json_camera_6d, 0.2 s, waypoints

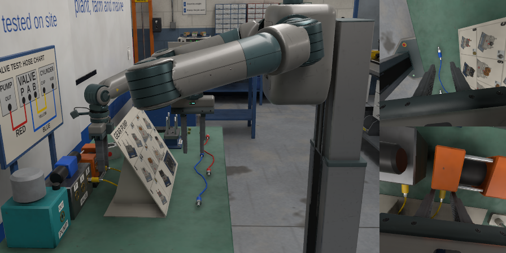R -309 140 1420, 1 96 28, 5 -28 96, 40. L 12 69 1237, 2 96 29, -100 0 6, 40. Base. Camera 607, -2 -96 -29
{"right": {"position": [-0.309, 0.140, 1.420], "rotation": [-0.999, 0.000, 0.049, 0.047, -0.282, 0.958], "gripper": 0.040}, "left": {"position": [0.012, 0.069, 1.237], "rotation": [-0.054, 0.288, -0.956, -0.998, 0.005, 0.058], "gripper": 0.040}, "base": [0.000, 0.000, 0.000]}

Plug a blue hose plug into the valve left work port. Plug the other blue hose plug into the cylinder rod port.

{"right": {"position": [-0.309, 0.140, 1.420], "rotation": [-0.999, 0.000, 0.049, 0.047, -0.282, 0.958], "gripper": 0.040}, "left": {"position": [0.013, 0.069, 1.237], "rotation": [-0.064, 0.288, -0.956, -0.998, 0.001, 0.067], "gripper": 0.040}, "base": [0.000, 0.000, 0.000]}
